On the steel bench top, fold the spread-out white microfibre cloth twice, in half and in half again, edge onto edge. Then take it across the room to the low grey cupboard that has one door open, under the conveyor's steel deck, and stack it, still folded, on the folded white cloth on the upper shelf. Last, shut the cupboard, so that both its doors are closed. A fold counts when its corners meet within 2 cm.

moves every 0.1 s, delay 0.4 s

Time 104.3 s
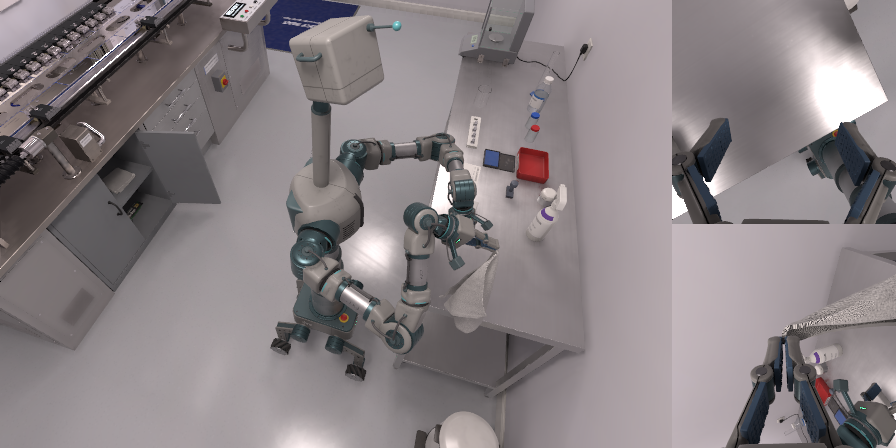C554 R596708382591541493459591503002e540750340 L608784435519596478423500436094e596756523

hold
hold
hold
hold
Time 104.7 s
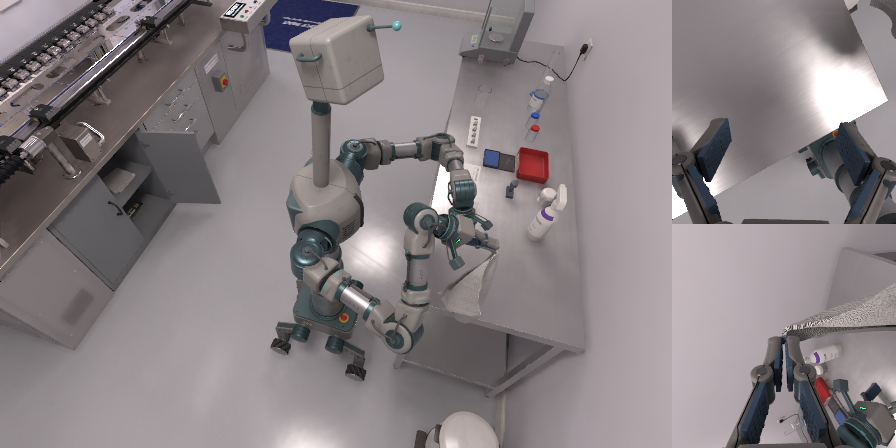C554 R596708382591541493459591503002e540750340 L608784435519596478423500436094e596756523

hold
hold
hold
hold
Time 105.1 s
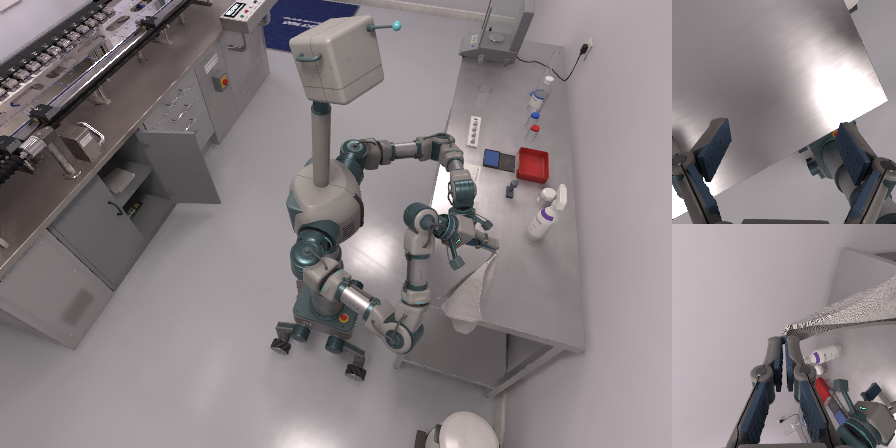C554 R596708382591541493459591503002e540750340 L608784435519596478423500436094e596756523

hold
hold
hold
hold
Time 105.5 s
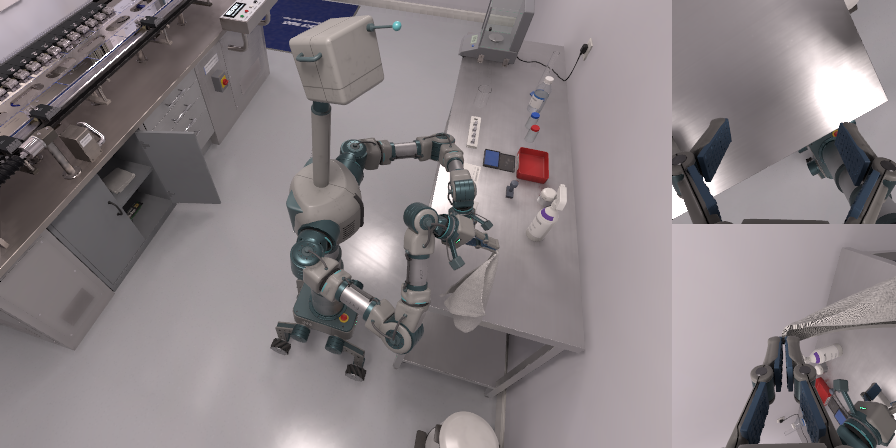C554 R596708382591541493459591503002e540750340 L608784435519596478423500436094e596756523

hold
hold
hold
hold
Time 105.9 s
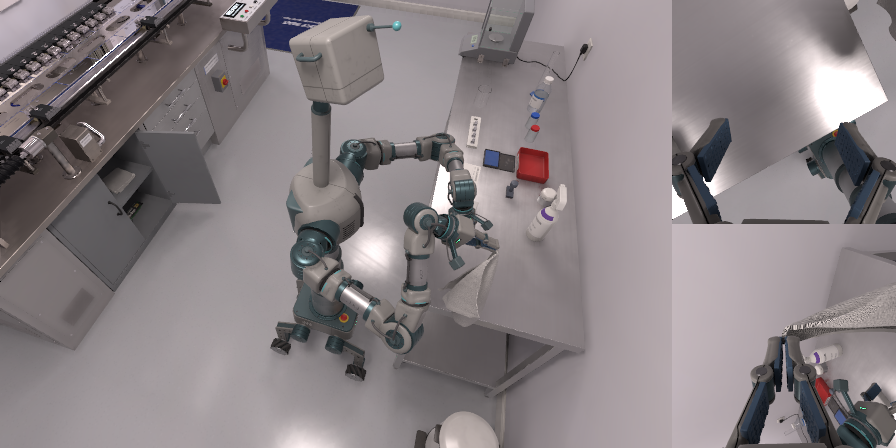C554 R596708382591541493459591503002e540750340 L608784435519596478423500436094e596756523

hold
hold
hold
hold
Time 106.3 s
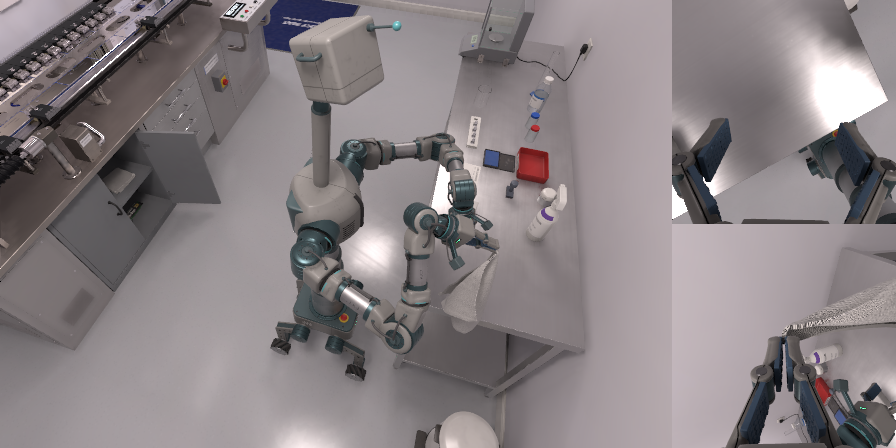C554 R596708382591541493459591503002e540750340 L608784435519596478423500436094e596756523

hold
hold
hold
hold
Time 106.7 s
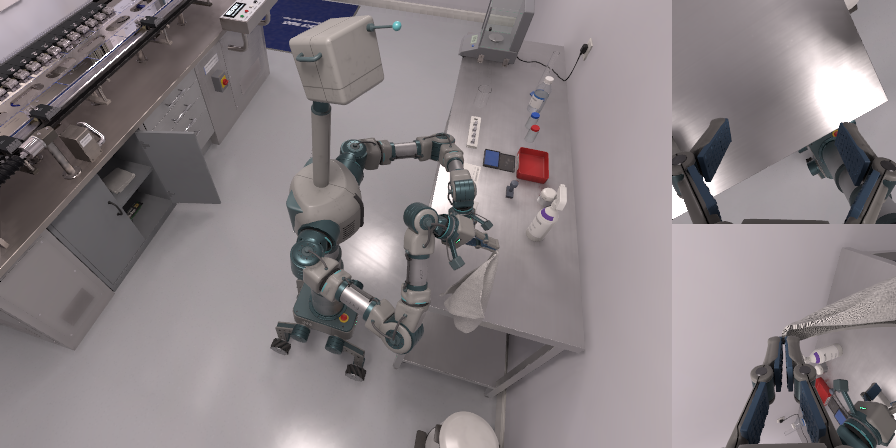C554 R596708382591541493459591503002e540750340 L608784435519596478423500436094e596756523

hold
hold
hold
hold
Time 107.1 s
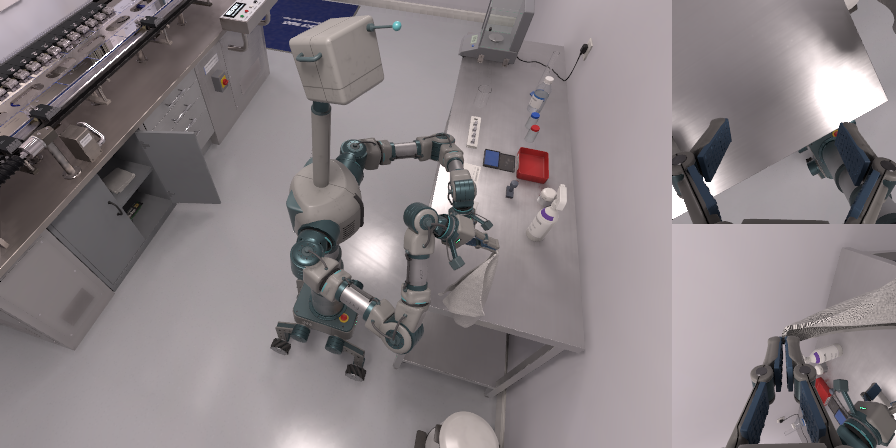C554 R596708382591541493459591503002e540750340 L608784435519596478423500436094e596756523

hold
hold
B502507501
B506521503
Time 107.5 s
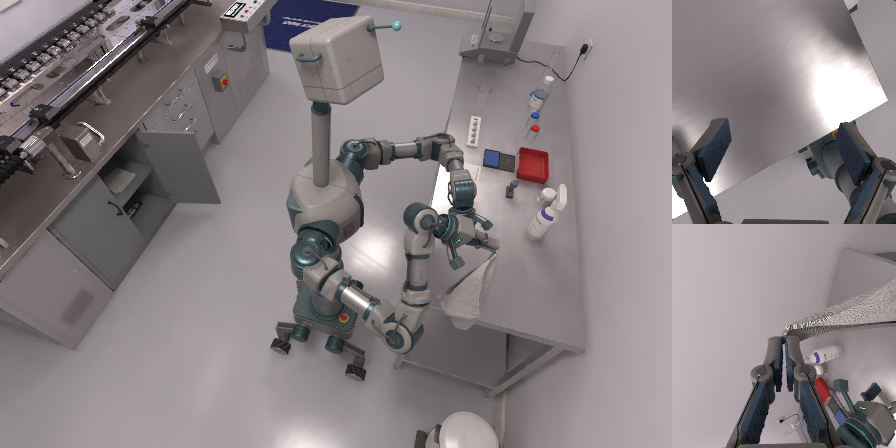C554 R596708382591541493459591503002e540750340 L608784435519596478423500436094e596756523

B510535505
B513543506
B513544506
B510535505
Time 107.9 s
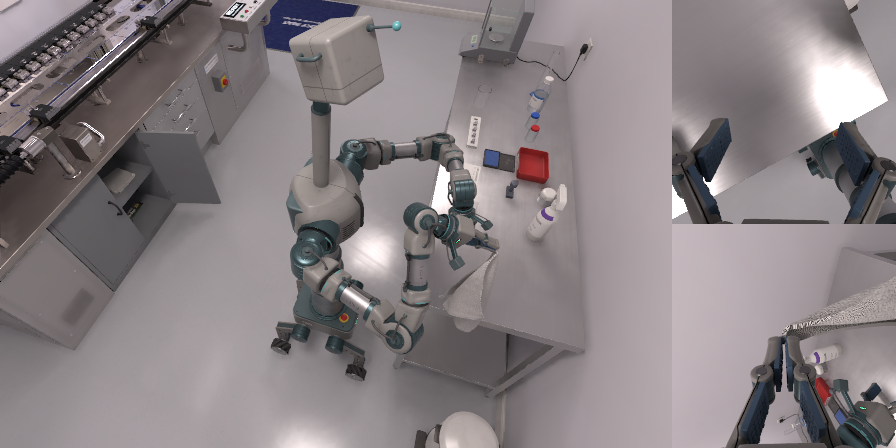C554 R596708382591541494459591503002e541750341 L608784435519596478423500436094e597756524

B505518503
hold
hold
hold
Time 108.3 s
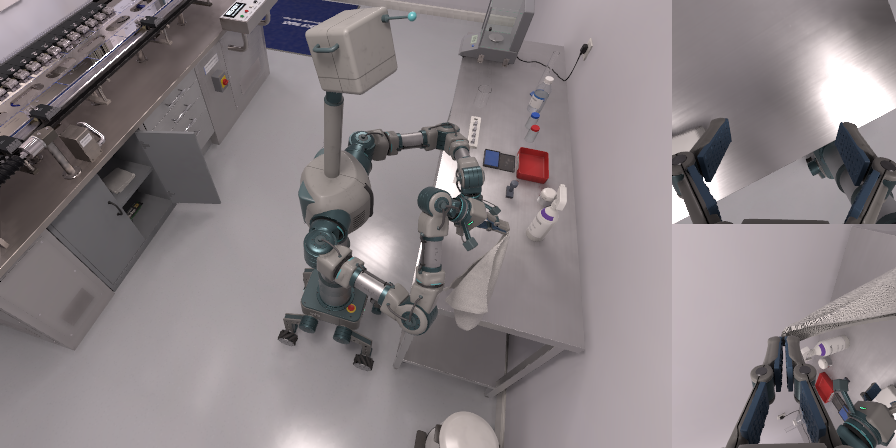C554 R609708400591541495459591502002e554749358 L620784453519596478425500434094e605756542

hold
hold
hold
hold
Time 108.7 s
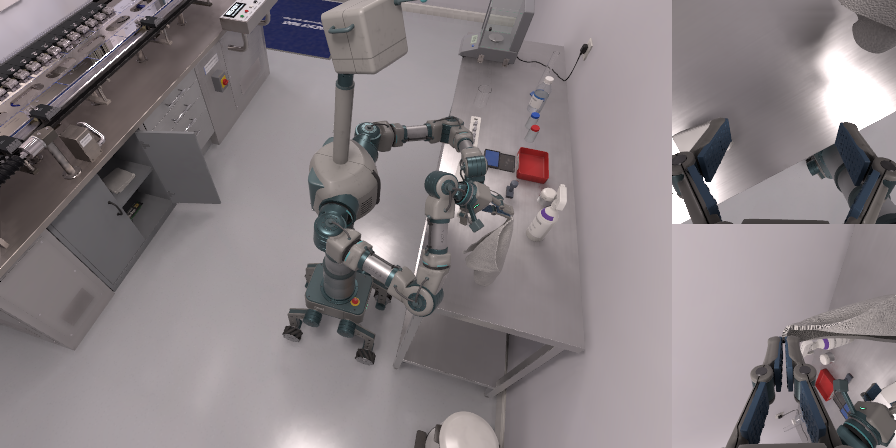C554 R612708407591541495459591501002e555751360 L622784460519596477425499434094e608755543

hold
hold
R498499498 B500500500
L498498498
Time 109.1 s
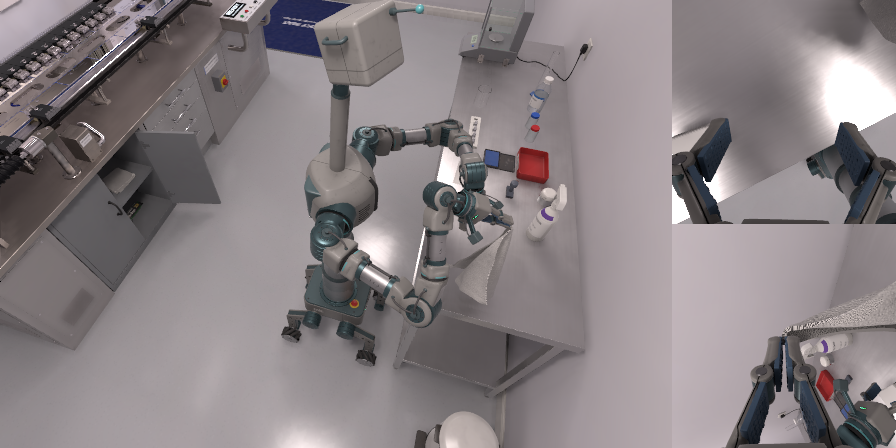C554 R611708402591541496459591503002e556750360 L621784456519596479425500434094e608756544

hold
hold
hold
hold
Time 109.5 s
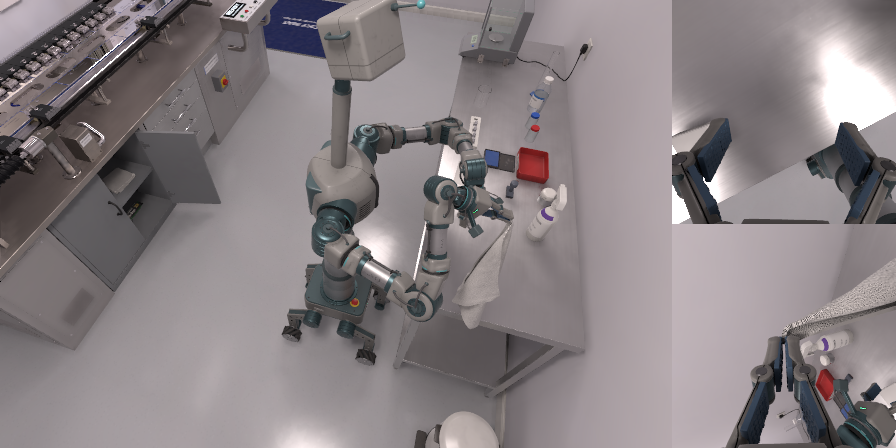C554 R612708405591541495459591502002e556750361 L622784458519596478425500434094e608756545

hold
hold
hold
hold
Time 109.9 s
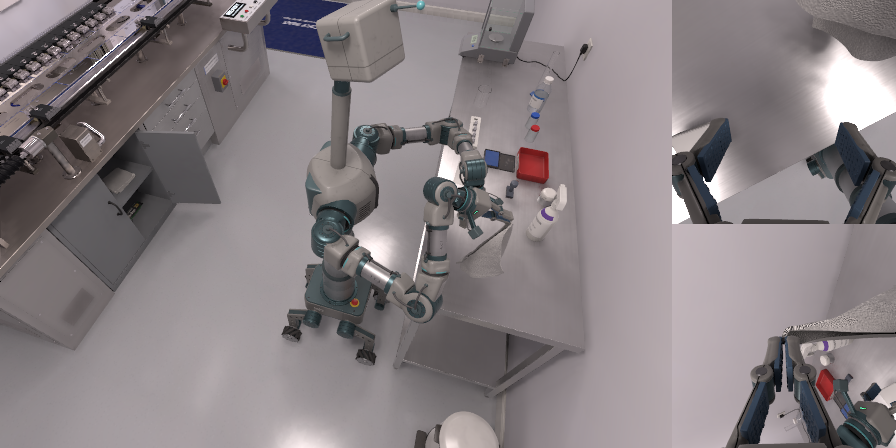C554 R611708405591541495459591502002e556750361 L622784458519596478425500434094e608756545

hold
hold
hold
hold
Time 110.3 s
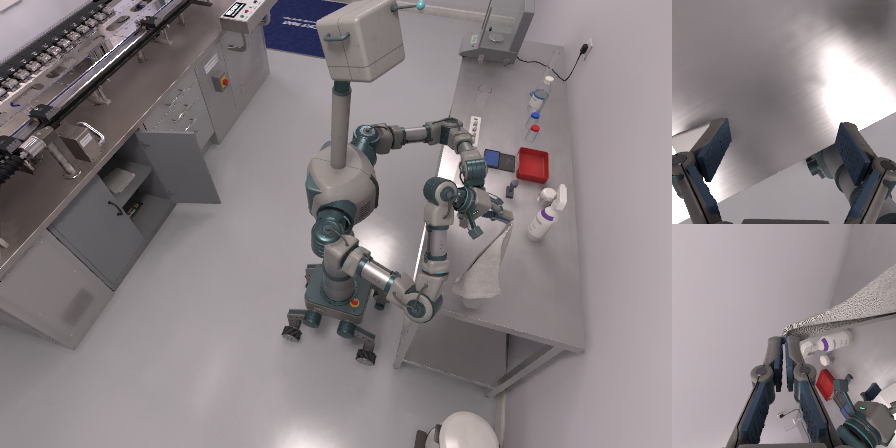C554 R611708405591541495459591502002e556750361 L622784458519596478425500434094e608756545

hold
hold
hold
hold
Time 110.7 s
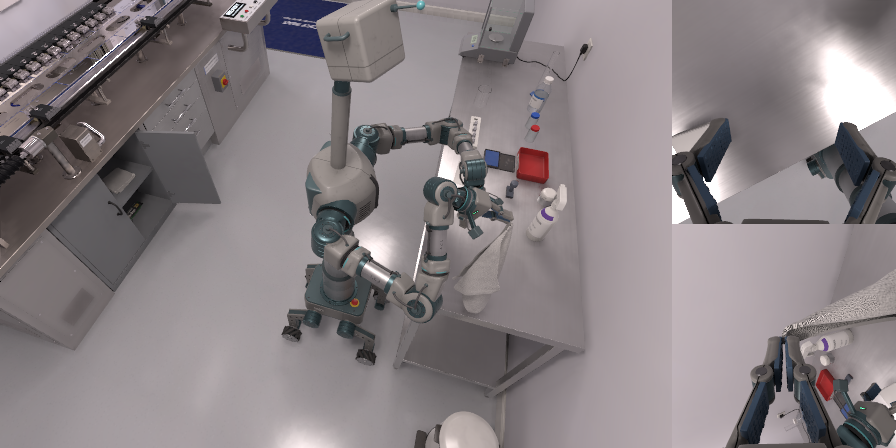C554 R611708405591541495459591502002e556750361 L622784458519596478425500434094e608756545

hold
hold
hold
hold
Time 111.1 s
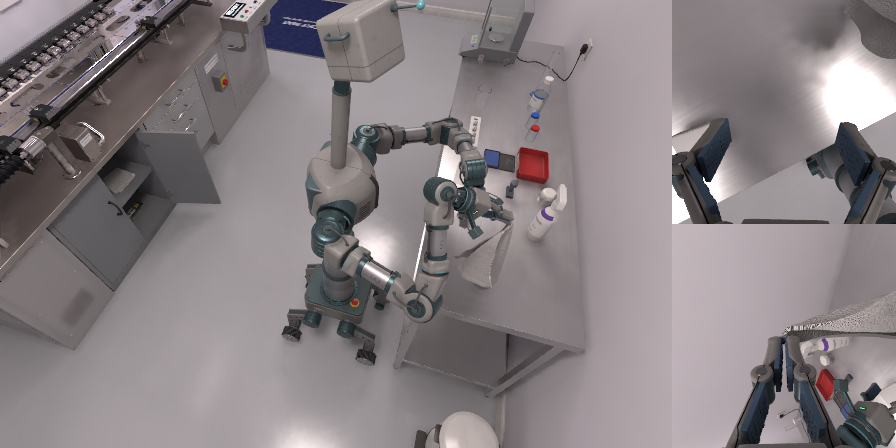C554 R611708405591541495459591502002e556750361 L622784458519596478425500434094e608756545

hold
hold
hold
hold
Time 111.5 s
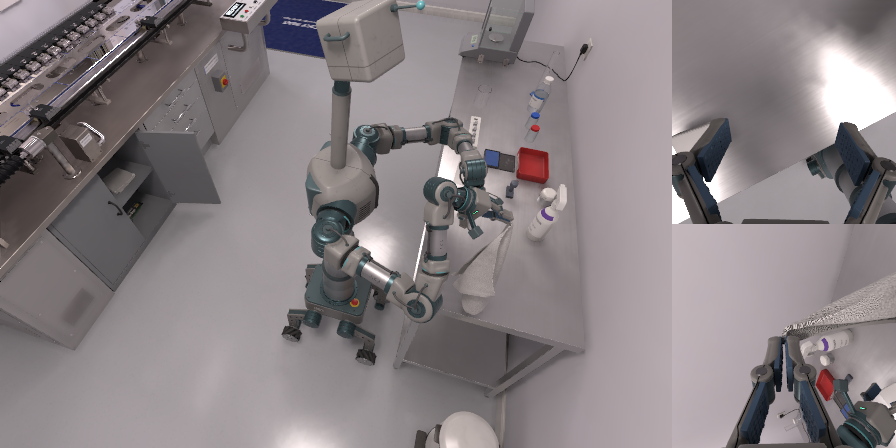C554 R611708405591541495459591502002e556750361 L622784458519596478425500434094e608756545

hold
hold
hold
hold
